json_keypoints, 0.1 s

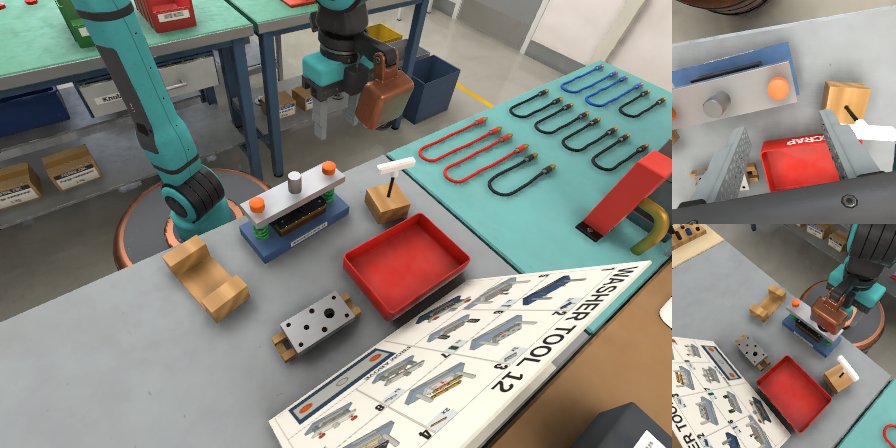R 466 224 215, 0 0 -100, -13 99 0, 59. Camera 892 -63 575, -51 37 -77, 52 85 6
{"arm": {"points": [466.0, 224.3, 335.4, 471.7, 184.7, 215.5, 461.1, 263.5, 215.3]}}

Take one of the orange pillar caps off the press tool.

{"arm": {"points": [457.0, 230.9, 336.3, 463.0, 191.2, 216.4, 451.8, 269.9, 216.2]}}
